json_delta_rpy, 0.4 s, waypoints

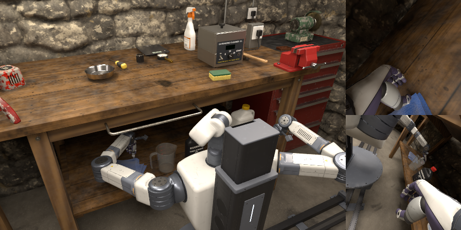R 198 -394 621, 0 -2 -100, 50 87 -1, 30, tips 15 24 125, 21 70 126, 4 69 125, -13 70 121, -28 72 109. L 701 168 449, -8 3 -100, -94 32 9, 32, tips 15 -23 124, 21 -71 125, 4 -70 125, -12 -70 122, -27 -73 110. Base. Camera -574 456 1477, 79 -35 -50, -41 -91 -2

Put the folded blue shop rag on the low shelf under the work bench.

{"right": {"position": {"x": -0.2, "y": 0.0, "z": -0.4}, "rotation": {"roll": -0.4, "pitch": -0.6, "yaw": 0.0}, "thumb": {"thumb_x": 0.0, "thumb_y": -0.4, "thumb_z": 0.0}, "index": {"index_x": 0.0, "index_y": 0.7, "index_z": -0.1}, "middle": {"middle_x": 0.0, "middle_y": -0.1, "middle_z": 0.0}, "ring": {"ring_x": -0.2, "ring_y": 0.8, "ring_z": -0.1}, "little": {"little_x": 0.1, "little_y": -0.1, "little_z": 0.0}}, "left": {"position": {"x": 3.2, "y": 4.9, "z": 28.7}, "rotation": {"roll": 0.0, "pitch": -0.1, "yaw": 0.0}, "thumb": {"thumb_x": -0.1, "thumb_y": 0.0, "thumb_z": 0.0}, "index": {"index_x": -0.1, "index_y": -0.5, "index_z": 0.9}, "middle": {"middle_x": -0.1, "middle_y": -0.1, "middle_z": 0.3}, "ring": {"ring_x": 0.0, "ring_y": -0.1, "ring_z": 0.0}, "little": {"little_x": 0.0, "little_y": -0.2, "little_z": 0.0}}, "base": {"forward": 0.0, "left": -0.1, "turn_left": -0.1}}
